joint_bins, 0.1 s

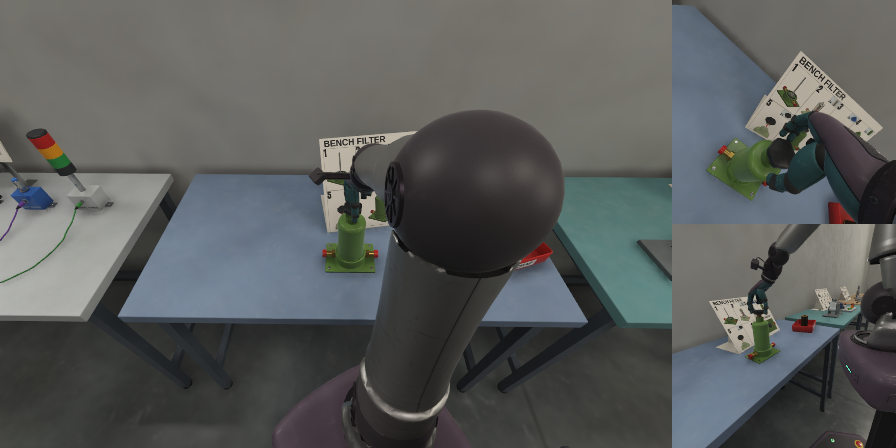R joints 32 7 6 115 3 21 -6, 474 -176 222, -1 0 -100, 92 -38 -1, 61, tips 15 9 125, 24 85 125, 6 85 126, -10 40 66, -21 39 59. Torso joints 717. Base. Camera 12 116 742, 60 -32 -73, -47 -88 0

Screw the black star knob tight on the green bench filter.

146 132 141 124 152 139 81 161 128 128 128 128 128 128 128 128 128 128 128 128 128 128 128 128 128 128 128
